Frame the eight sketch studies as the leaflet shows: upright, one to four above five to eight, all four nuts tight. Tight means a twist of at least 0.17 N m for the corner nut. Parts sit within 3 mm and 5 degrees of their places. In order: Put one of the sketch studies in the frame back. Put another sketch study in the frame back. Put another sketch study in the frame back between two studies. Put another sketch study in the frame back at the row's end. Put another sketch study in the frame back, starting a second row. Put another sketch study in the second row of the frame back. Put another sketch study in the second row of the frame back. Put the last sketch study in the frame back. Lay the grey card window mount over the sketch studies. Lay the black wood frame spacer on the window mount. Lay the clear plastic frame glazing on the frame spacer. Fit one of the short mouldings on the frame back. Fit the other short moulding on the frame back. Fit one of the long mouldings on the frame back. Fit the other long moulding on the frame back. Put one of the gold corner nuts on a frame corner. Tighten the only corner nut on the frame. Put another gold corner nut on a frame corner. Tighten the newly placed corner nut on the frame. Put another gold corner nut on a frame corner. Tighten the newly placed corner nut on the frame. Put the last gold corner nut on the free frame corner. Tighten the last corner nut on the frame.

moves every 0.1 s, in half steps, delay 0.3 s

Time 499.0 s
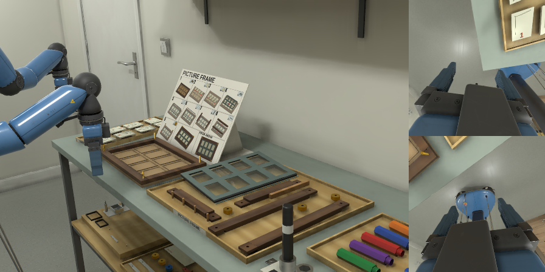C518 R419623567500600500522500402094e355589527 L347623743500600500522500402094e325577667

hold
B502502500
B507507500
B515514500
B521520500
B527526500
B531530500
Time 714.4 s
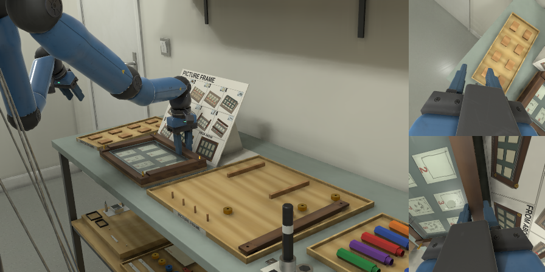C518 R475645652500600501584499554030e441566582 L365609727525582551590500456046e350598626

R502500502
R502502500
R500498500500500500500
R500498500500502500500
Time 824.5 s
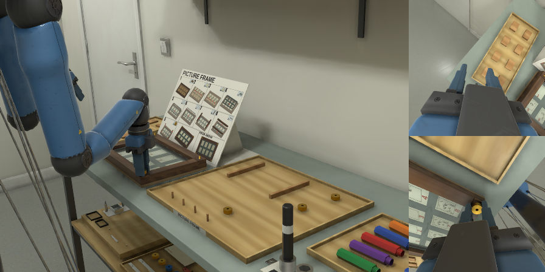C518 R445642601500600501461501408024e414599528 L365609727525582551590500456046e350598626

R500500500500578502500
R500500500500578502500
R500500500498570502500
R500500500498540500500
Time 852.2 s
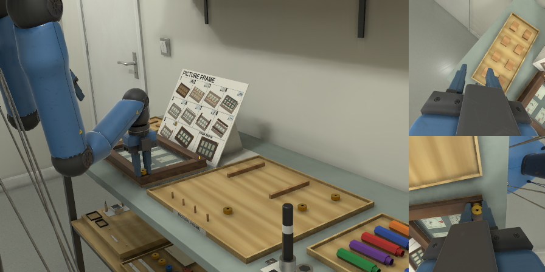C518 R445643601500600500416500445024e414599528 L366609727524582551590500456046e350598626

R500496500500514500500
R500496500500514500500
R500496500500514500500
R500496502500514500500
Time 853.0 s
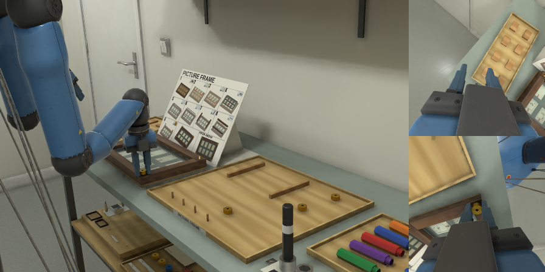C518 R445643601500600501407500463024e414599528 L365609727525582551590500456046e350598626

R500496500500508500500
R500496500502506500500
R500500500500498500500
hold
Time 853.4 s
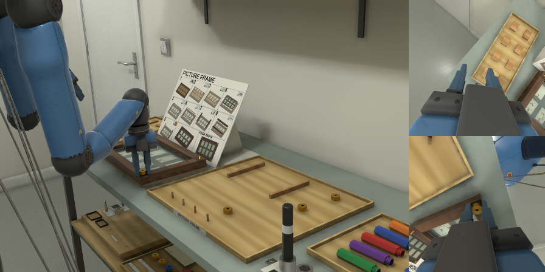C518 R445643601500600500405500469024e414599528 L365609727525582551590500456046e350598626

hold
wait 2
R500500500500502500500
R500500500500506500500
R498498500500510500500
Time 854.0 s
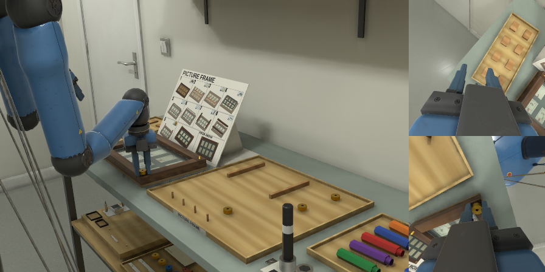C518 R445643601499600500405500469024e414599528 L365609727525582551590500456046e350598626

R500500500500500500500
hold
hold
hold
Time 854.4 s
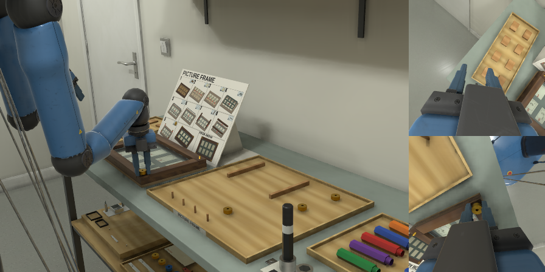C518 R445643601500600500404500472024e414599528 L365609727525582551590500456046e350598626

hold
R500500500500500500514
hold
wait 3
R500484498
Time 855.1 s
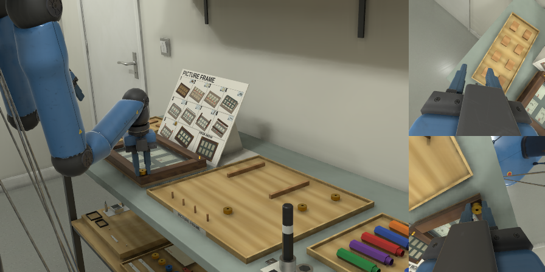C518 R445643601499600500405500470024e414599528 L365609727525582551590500456046e350598626

R500466498
R516464493500490500500
R537472485500478500500
R551484478500472500500
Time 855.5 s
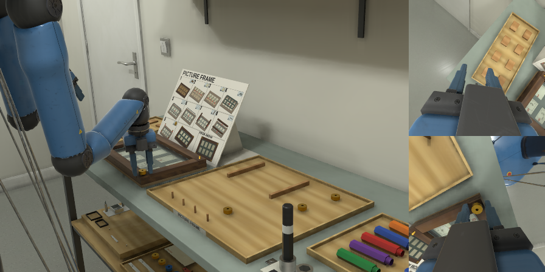C518 R445641601499600500405500470038e414599529 L365609727525582551590500456046e350598626

R554494474500468500500
R556498472500468500500
R556500472500468498500
R556500474498466498500
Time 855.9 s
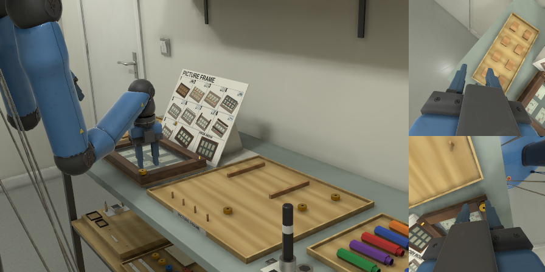C518 R451635598499600501410500457038e416599529 L365609727525582551590500456046e350598626

R558496474498466498500
R556496472500468500500
R552496472500468500500
R552496474500466498500
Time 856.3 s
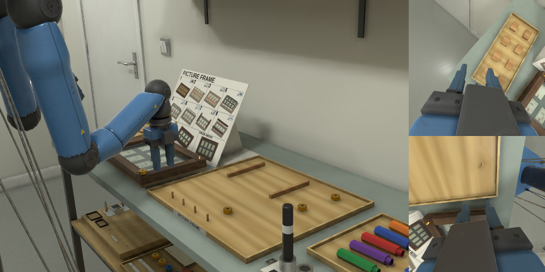C518 R464635591499600500424500436038e419599530 L365609727525582551590500456046e350598626

R554496474500466498500
R554498474500466500500
R556500474500468500500
R556500472498468498500
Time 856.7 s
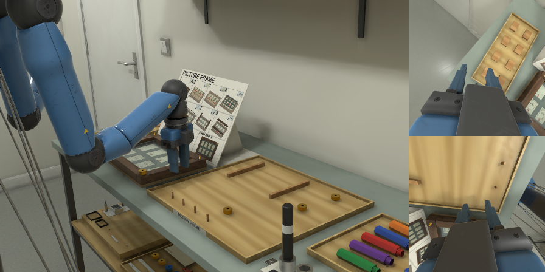C518 R476634585499600500442500418038e422598531 L365609727525582551590500456046e350598626

R554500472498466498500
R552500472500466500500
R554496476500468500500
R558496476500468498500
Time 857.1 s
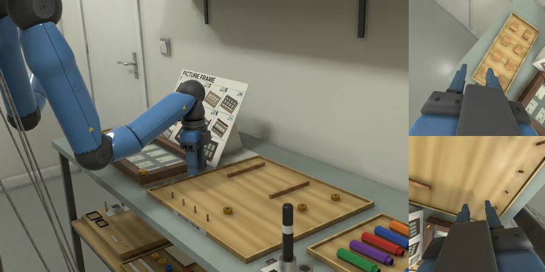C518 R489634579500600500465500406038e428597532 L365609727525582551590500456046e350598626

R558498472500466498500
R556500472500466500500
R556500472500468500500
R556500472500468498500
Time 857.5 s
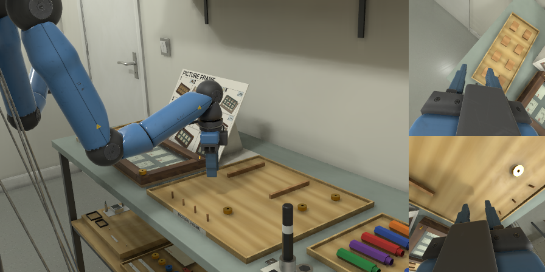C518 R501634573500600500490500400038e435595533 L365609727525582551590500456046e350598626

R556500472500466498500
R556498472500466500500
R558498472500468500500
R556498472500468498500
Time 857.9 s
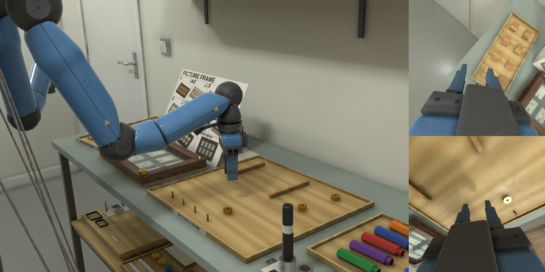C518 R514634567500600500516500401038e443592533 L365609727525582551590500456046e350598626

R554498472498466498500
R554500474498466498500
R554500476500468500500
R554500476500468500500
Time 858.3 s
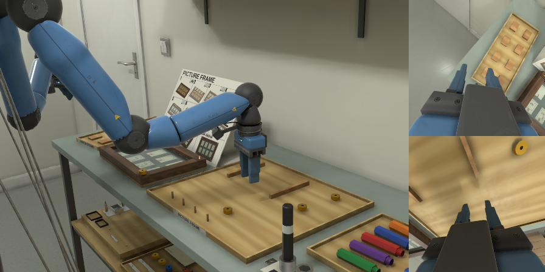C518 R527634560500600500541500409038e452588533 L365609727525582551590500456046e350598626

R554500476500468498500
R552498474500468498500
R552494474500466500500
R552492474500466500500
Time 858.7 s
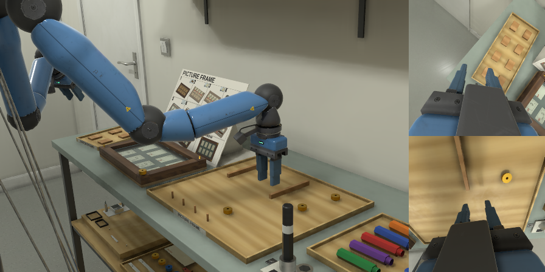C518 R539634554500600500563500422038e462582533 L365609727525582551590500456046e350598626

R552492474500468498500
R544494477500474498500
R533496482500480500500
R517498489500488500500
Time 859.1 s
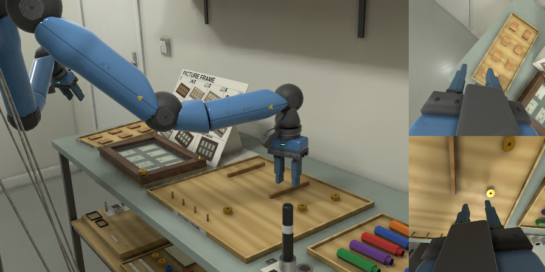C518 R551634549500600500581500441038e473573531 L365609727525582551590500456046e350598626

R506498496
hold
hold
hold
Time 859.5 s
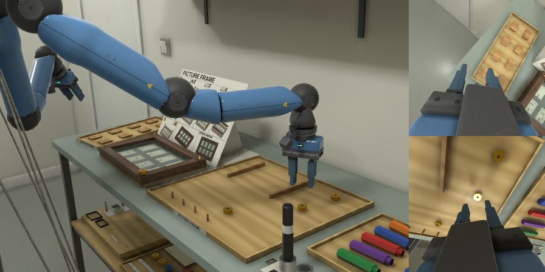C518 R558633544500600500589500455038e480566530 L365609727525582551590500456046e350598626

hold
hold
R500502502
hold
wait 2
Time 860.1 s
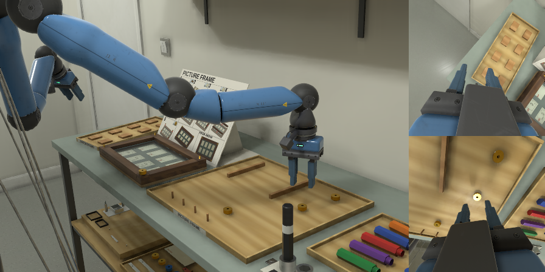C518 R558633544500600500589500455038e480566530 L365609727525582551590500456046e350598626

R500506498e500508500 L500506500e500506500
R500520498e500522500 L500520500e500522500
R500536500e500536500 L500536500e500536500
R502546500e500542500 L500546500e500542498
R502546500e500542500 L500546500e500542498
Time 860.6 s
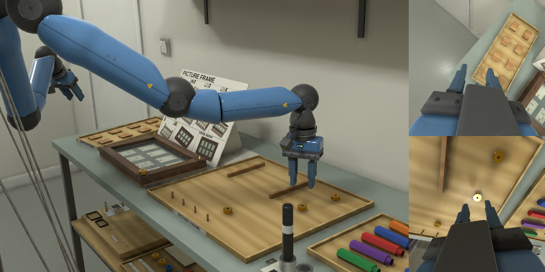C518 R558634545500600500589499455038e480566530 L365610727525582551590500456046e350599626

R500538500e498542500 L500538500e500540500
R500522500e498534500 L500524500e500530502
hold
hold
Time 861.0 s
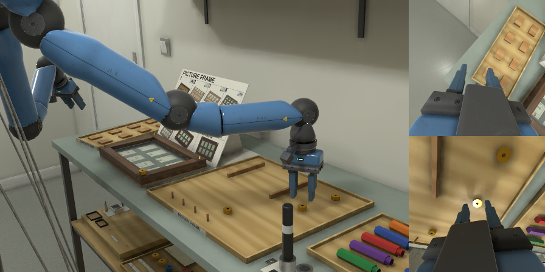C518 R558644544500600500589499455038e480575530 L365620727525582551590500456046e350607626

R498500500
hold
hold
hold
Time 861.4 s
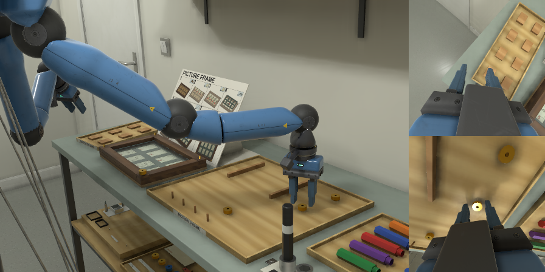C518 R558646544501600500589499455038e480579530 L366622727525582551590500456046e350611626

R500502498
R500506498
R498508496
R498508498
R498508498
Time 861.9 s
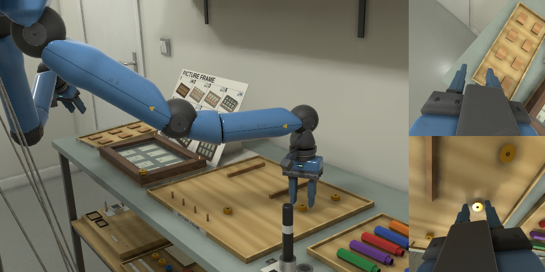C518 R558647544500600500589500455038e480579530 L366623727525582551590500456046e350611626

R498508500
R498508500
hold
R500502500
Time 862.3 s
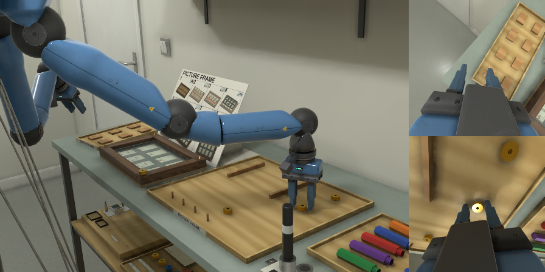C518 R558649544500600500589500455038e480579530 L365623727525582551590500456046e350611626

hold
hold
R500498500500500500462
hold
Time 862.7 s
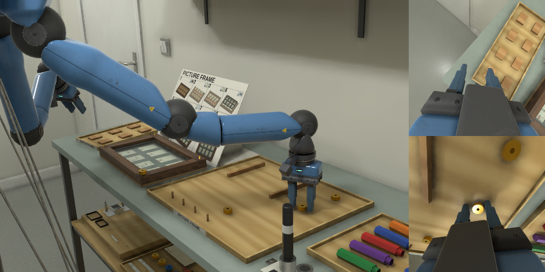C518 R558650544500600500589500455038e480579530 L365623727525582551590500456046e350611626

hold
hold
hold
hold
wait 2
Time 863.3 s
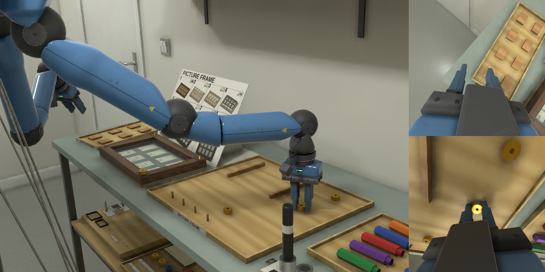C518 R558650544500600500589500455024e480579530 L365623727525582551590500456046e350611626

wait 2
R500478500
R498456502
R491446511500494500500
R481446519500488500500
R466464531500480500500
R453488542500470500500
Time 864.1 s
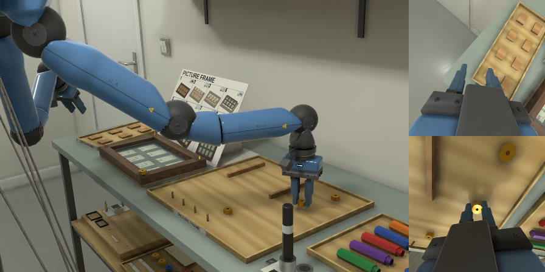C518 R558645544501600500589499455024e479580530 L366623727524582551590500456046e350611626

R446500550500466502500
R444502550500466502500
R446500550500466500500
R450500552500468500500
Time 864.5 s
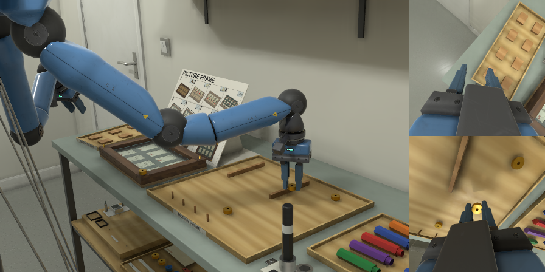C518 R551637551501600500595499470024e473586533 L365623727524582551590500456046e350611626

R450498552500468502500
R450496552500466502500
R448498554500466500500
R444502554500468500500
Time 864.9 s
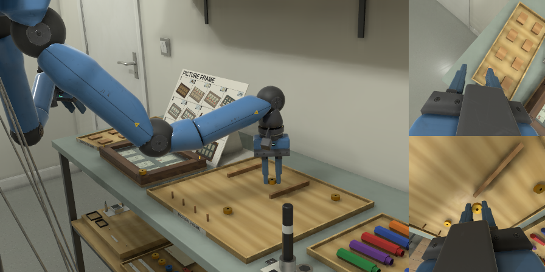C518 R539637563501600500600499495024e464593537 L365623727524582551590500456046e350611626

R442500552500468500500
R442500552500466500500
R442500552500466502500
R444496554502468502500
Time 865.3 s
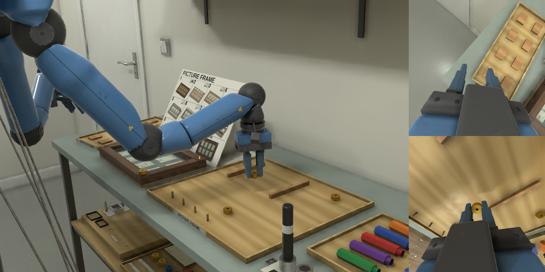C518 R527637575501600500598499521024e457597541 L366623727524582551590500456046e350611626

R444498556502468500500
R444500556500466500500
R444498554500466500500
R444500550500468502500
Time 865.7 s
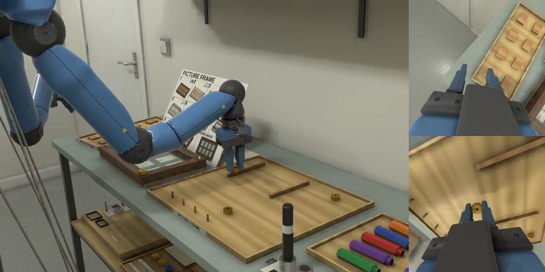C518 R514637587501600500589499545024e450599544 L365623727524582551590500456046e350611626

R446502550500468502500
R448500550500466500500
R448500550500466500500
R451500546500470500500
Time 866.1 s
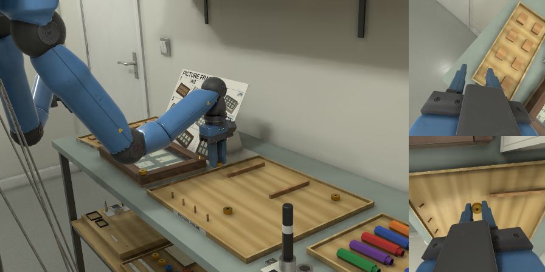C518 R502637599501600500575499567024e444601548 L365623727524582551590500456046e350611626

R470500526502482500500
R490500507
L500498498
hold
